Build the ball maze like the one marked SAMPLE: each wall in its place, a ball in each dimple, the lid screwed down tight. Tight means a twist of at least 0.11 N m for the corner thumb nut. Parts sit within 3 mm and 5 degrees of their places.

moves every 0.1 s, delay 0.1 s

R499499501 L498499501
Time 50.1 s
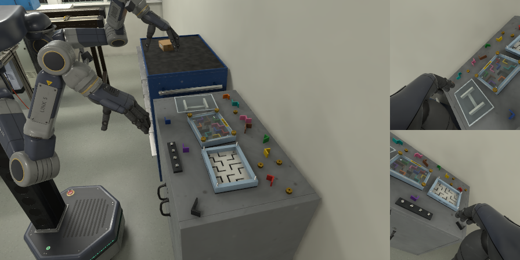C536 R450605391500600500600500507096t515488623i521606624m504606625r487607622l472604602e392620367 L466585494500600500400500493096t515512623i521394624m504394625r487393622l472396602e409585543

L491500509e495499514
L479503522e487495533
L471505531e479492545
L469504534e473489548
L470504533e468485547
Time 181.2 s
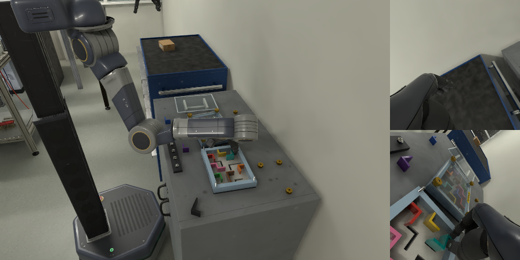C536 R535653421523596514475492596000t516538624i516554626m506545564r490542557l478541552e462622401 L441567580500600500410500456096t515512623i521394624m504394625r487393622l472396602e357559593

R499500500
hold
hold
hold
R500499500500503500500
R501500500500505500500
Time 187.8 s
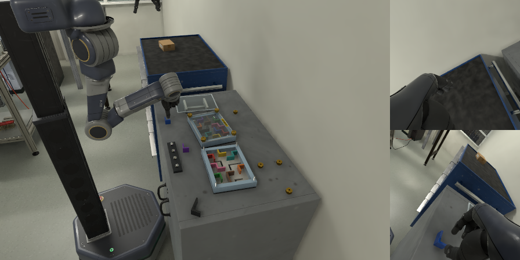C536 R470650475498600510485490598010t515529625i515565625m507543574r490541566l478539560e411633434 L441567580500600500410500456096t515512623i521394624m504394625r487393622l472396602e357559593

R500509498
R500504498
hold
hold
hold
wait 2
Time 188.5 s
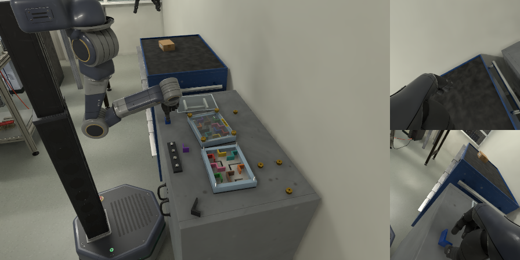C536 R470652475498600510485490598010t515529625i515565625m507543574r490541566l478539560e409633435 L441567580500600500410500456096t515512623i521394624m504394625r487393622l472396602e357559593

R500499498
hold
hold
R500500499
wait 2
R500504498
R501508498501499500500
R501510498
R501509498501499500500
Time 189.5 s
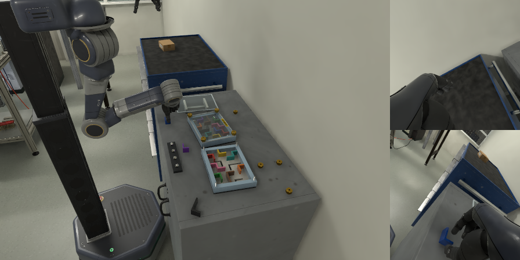C536 R470655475498599510484489598010t515529625i515565625m507543574r490541566l478539560e409633435 L441567580500600500410500456096t515512623i521394624m504394625r487393622l472396602e357559593

R500505498
hold
R500500499
hold
Rt500506500i500497500
Rt500507500i500496500
Rt499507499i500496500
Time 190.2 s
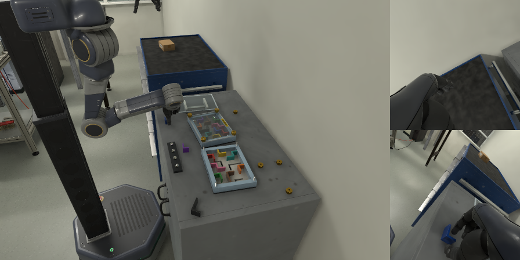C536 R471657475498599511484489598009t515530625i515565625m507543574r490541566l478539560e409633435 L441567580500600500410500456096t515512623i521394624m504394625r487393622l472396602e357559593

Rt499506499i500495500
Rt500505500i501495500
Ri500495500
Rt500503500i500495500
Rt500504500
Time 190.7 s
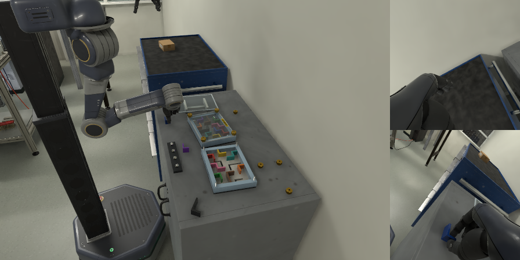C536 R471657475498599511484489598000t515539625i516557626m507543574r490541566l478539560e409633435 L441567580500600500410500456096t515512623i521394624m504394625r487393622l472396602e357559593

Rt501504498i501496498r500500499l501500499
Rt501507497i501493497m500500497r500500497l501500497
hold
Rt500508498i501492498m500500497r500500497l501500497
Rm500500497r500500497l501500497
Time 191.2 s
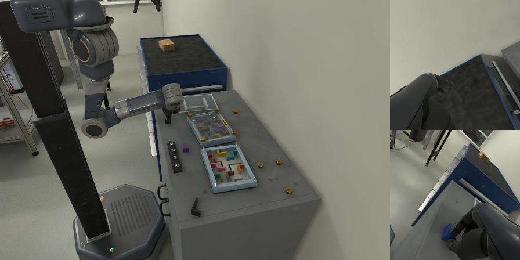C536 R471657475498599511484489598000t515540624i516556625m507543572r490541564l479539557e409633435 L441567580500600500410500456096t515512623i521394624m504394625r487393622l472396602e357559593

Rt501508498m500500497
Rm500500497r500500497l500501498
hold
Rm500500497r500501497l500501499e501501495
Re502501490
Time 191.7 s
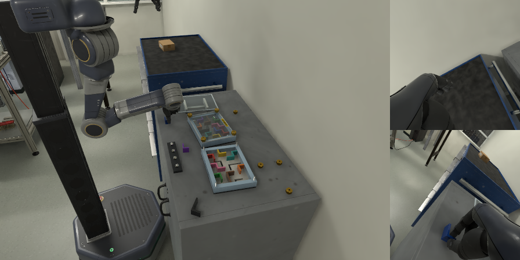C536 R471657475498599511484489598000t515540624i516556626m507543567r490541559l479540554e409633434 L441567580500600500410500456096t515512623i521394624m504394625r487393622l472396602e357559593

Rm500501498l500501499e503501488
Re503501489
Re502501490
Re502501490
hold
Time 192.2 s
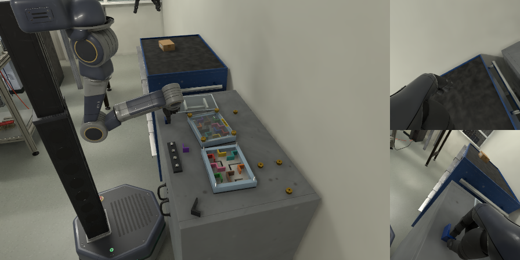C536 R471657475498599511484489598000t515540624i516556626m507544565r490541558l479541553e410633429 L441567580500600500410500456096t515512623i521394624m504394625r487393622l472396602e357559593

Re503500491
hold
Re503500490
hold
Re503500491
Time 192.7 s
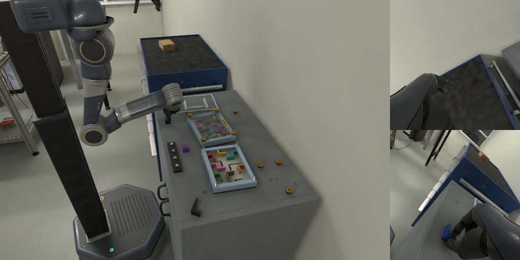C536 R471657475498599511484489598000t515540624i516556626m507544565r490541558l479541553e411633424 L441567580500600500410500456096t515512623i521394624m504394625r487393622l472396602e357559593

hold
Re503500491
Re504500489
hold
Re503499491
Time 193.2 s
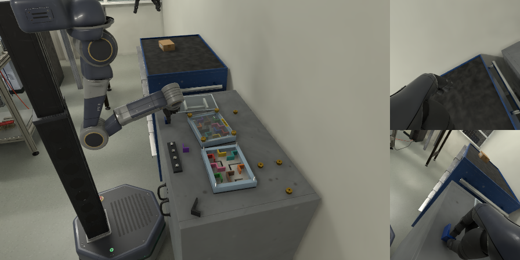C536 R471657475498599511484489598000t515540624i516556626m507544565r490541558l479541553e412633420 L441567580500600500410500456096t515512623i521394624m504394625r487393622l472396602e357559593

Re504499488
Re505499489
Re504499489
Re505499488
Re505498487
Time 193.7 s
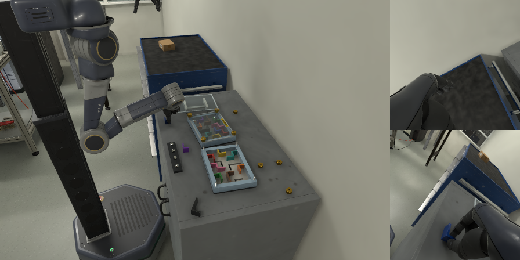C536 R471657475498599511484489598000t515540624i516556626m507544565r490541558l479541553e415633413 L441567580500600500410500456096t515512623i521394624m504394625r487393622l472396602e357559593

Re506497486
Re507497484
Re509496482
Re510495480
Re512493477
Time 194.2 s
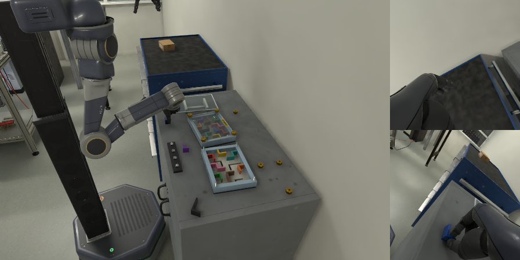C536 R471657475498599511484489598000t515540624i516556626m507544565r490541558l479541553e418631406 L441567580500600500410500456096t515512623i521394624m504394625r487393622l472396602e357559593

Re514492475
Re515491476
R499496499
R499493498e504498497
R499489499e503500501
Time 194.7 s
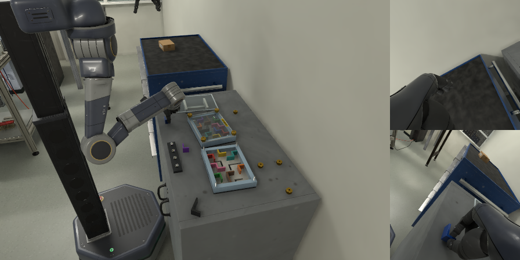C536 R471656475498599511484489598000t515540624i516556626m507544565r490541558l479541553e424628395 L441567580500600500410500456096t515512623i521394624m504394625r487393622l472396602e357559593

R499485499
R501480497500504500500
R503476493500508500500
R506478489500513500500
R508483487500517500500
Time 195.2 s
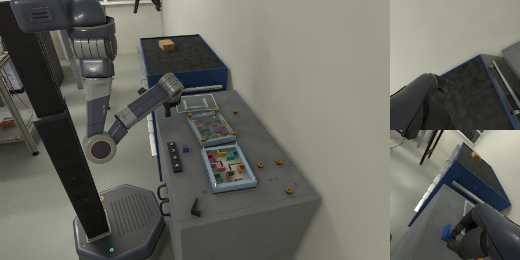C536 R472644472499599511495489599000t515540624i516556626m507544565r490541558l479541553e424628396 L441567580500600500410500456096t515512623i521394624m504394625r487393622l472396602e357559593

R508488487500518500500
R508492487500517500500
R509495487500517500500
R508497487500517500500
R508499487500518500500
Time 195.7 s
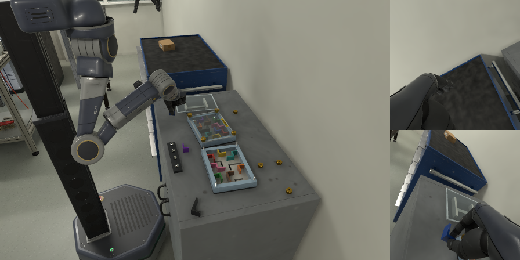C536 R477640465503599511529489595000t515540624i516556626m507544565r490541558l479541553e416625392 L441567580500600500410500456096t515512623i521394624m504394625r487393622l472396602e357559593

R509500486500518500500
R509500487500517500500
R509499488500517500500
R509499487500518500500
R509499487500518500500
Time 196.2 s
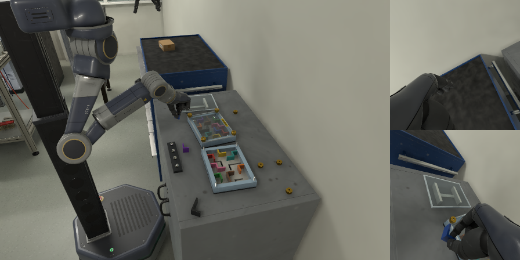C536 R482640459505599510556489582000t515540624i516556626m507544565r490541558l479541553e410623391 L441567580500600500410500456096t515512623i521394624m504394625r487393622l472396602e357559593

R509499487500518499500
R509499486500518499500e492498501
R509499487500518500500e494499503
R508500487500517500500
R509500487500517500500
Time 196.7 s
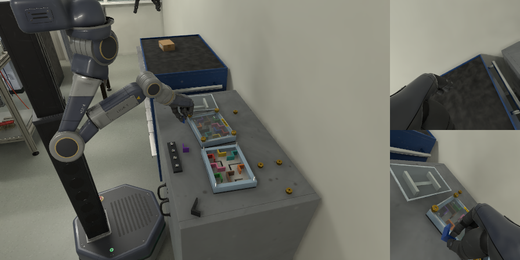C536 R488640452509599507582489556000t515540624i516556626m507544565r490541558l479541553e404622393 L441567580500600500410500456096t515512623i521394624m504394625r487393622l472396602e358559593

R509500487500518500500
R509500487500518500500
R508500487499517500500
R508500487499518500500
R509500488500518500500
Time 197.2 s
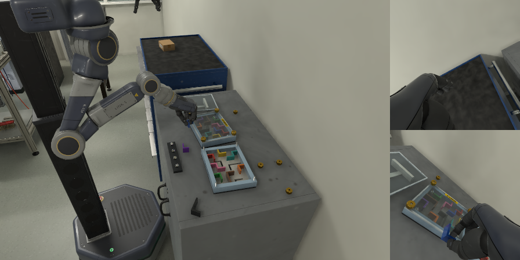C536 R493640446510599504595489528000t515540624i516556626m507544565r490541558l479541553e403624397 L441567580500600500410500456096t515512623i521394624m504394625r487393622l472396602e357559593

R508500488500517500500
R508500488500517500500
R508500488500518499500
R509499488500518499500
R509499487500518500500
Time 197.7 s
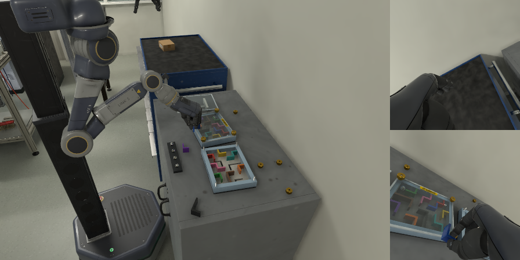C536 R498640439511599500599489494000t515540624i516556626m507544565r490541558l479541553e405628404 L441567580500600500410500456096t515512623i521394624m504394625r487393622l472396602e357559593

R508500487500517500500
R509500487500517500500
R509499487500518500500
R509499488500518500500
R509500488500517500500
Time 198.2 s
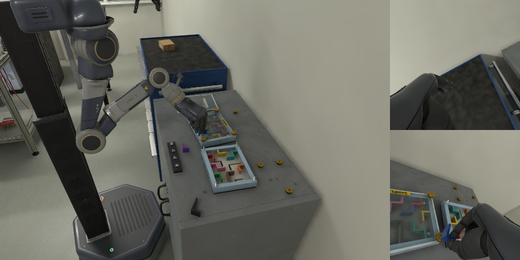C536 R503640432511599497592489462000t515540624i516556626m507544565r490541558l479541553e412632413 L441567580500600500410500456096t515512623i521394624m504394625r487393622l472396602e357559593

R509500487500517500500
R509500487500518500500
R508500487500518500500
R508500487499517500500
R509500487499517500500
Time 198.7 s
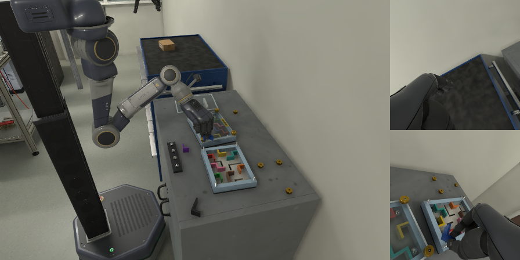C536 R508640426509599494574489433000t515540624i516556626m507544565r490541558l479541553e421635424 L441567580500600500410500456096t515512623i521394624m504394625r487393622l472396602e357559593

R510501487500518500500
R510500487500518500500
R509500488500517500500e520498525
R509500487500517500500
R510501487500518500500
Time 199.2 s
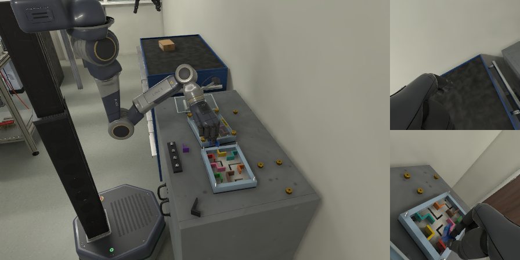C536 R514640419506599491545489411000t515540624i516556626m507544565r490541558l479541553e433635438 L441567580500600500410500456096t515512623i521394624m504394625r487393622l472396602e357559593

R510502486500518500500
R509505487500517499500
R508509488500516499500
R507513489500514500500
R504513493500509500500
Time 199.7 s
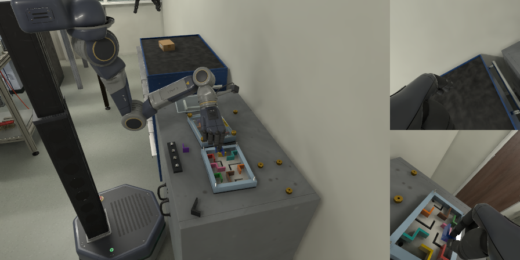C536 R519644413503599490517489402000t515540624i516556626m507544565r490541558l479541553e442632445 L441567580500600500410500456096t515512623i521394624m504394625r487393622l472396602e357559593

R501511497
R499507499
hold
hold
hold
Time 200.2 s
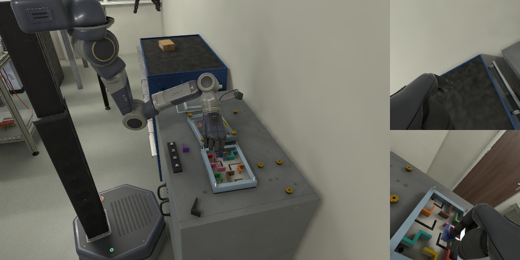C536 R520648412503599489512489401000t515540624i516556626m507544565r490541558l479541553e443632446 L441567580500600500410500456096t515512623i521394624m504394625r487393622l472396602e357559593

R499501500501500500500
R498503501502501500500
R498505501
R498507500
R499508499
R499508499
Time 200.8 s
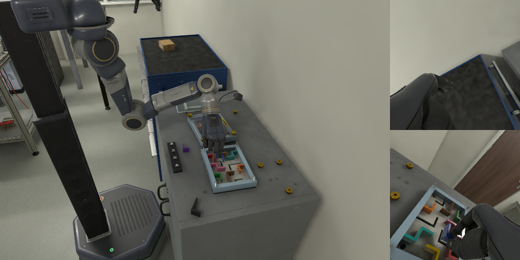C536 R519650413503600491511491401000t515540624i516556626m507544565r490541558l479541553e442632445 L441567580500600500410500456096t515512623i521394624m504394625r487393622l472396602e357559593

R499506499
R499504499
hold
hold
hold
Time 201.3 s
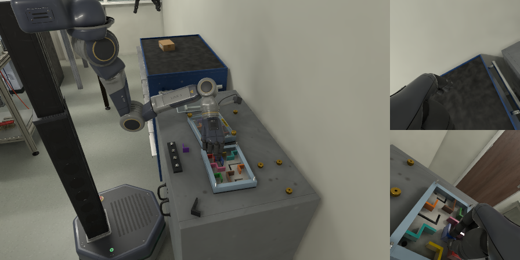C536 R519653413503600491511491401000t515540624i516556626m507544565r490541558l479541553e441633444 L441567580500600500410500456096t515512623i521394624m504394625r487393622l472396602e357559593

R499500498
R499501497501499500500
hold
hold
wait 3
R499501500
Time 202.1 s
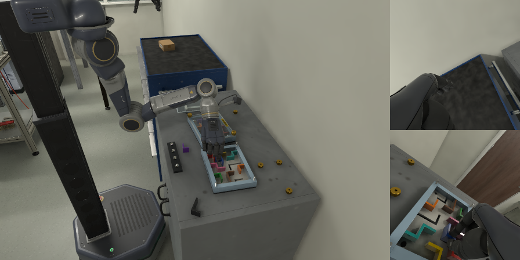C536 R519653412503600492512491401000t515540624i516556626m507544565r490541558l479541553e440633444 L441567580500600500410500456096t515512623i521394624m504394625r487393622l472396602e357559593

hold
hold
hold
R499500498500500499500
R498501498
R499502498t502507498m500500499r500501499
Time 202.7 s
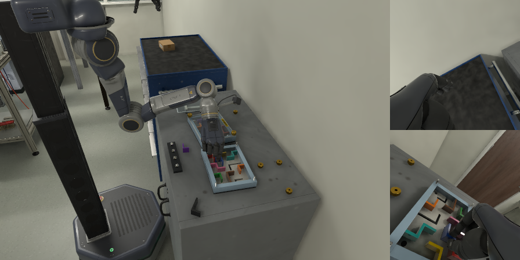C536 R519653412504600492512491401000t515540624i516556626m507544565r490541558l479541553e440633444 L441567580500600500410500456096t515512623i521394624m504394625r487393622l472396602e357559593

hold
R499501499
R499501499
R499501499
R499501499
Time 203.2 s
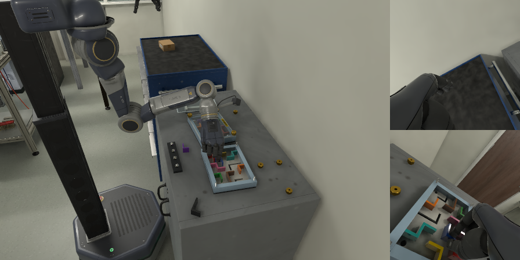C536 R519654412504600492512491401000t515540625i516555626m507544564r490542557l479541552e439633443 L441567580500600500410500456096t515512623i521394624m504394625r487393622l472396602e357559593

hold
hold
R500500499500500502500
R501500500500499504500
R501500500500499503500
R500500499
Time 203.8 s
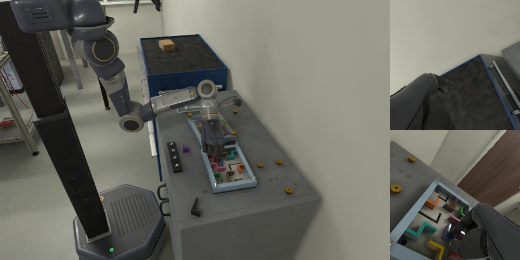C536 R519655412501600492513492401000t516540625i516555626m507544564r490542557l479541552e440633444 L441567580500600500410500456096t515512623i521394624m504394625r487393622l472396602e357559593

hold
hold
Rt501504499i501496499
Rt501500500i500499500
Rt500498500i500501500
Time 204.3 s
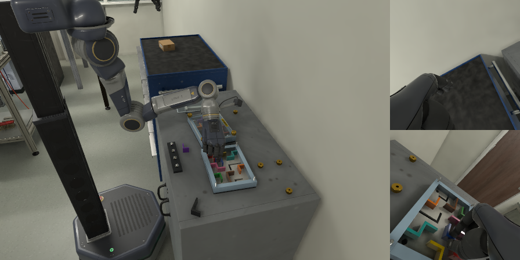C536 R519655412500600491513492401000t516540625i516556626m507544564r490542557l479541552e441632444 L441567580500600500410500456096t515512623i521394624m504394625r487393622l472396602e357559593

Rt500497500i500503500
Rt500496500i499504500
Ri499504500
Rt500497500i500502500m500500502r500500502l500499502
Rm500497504l500499504
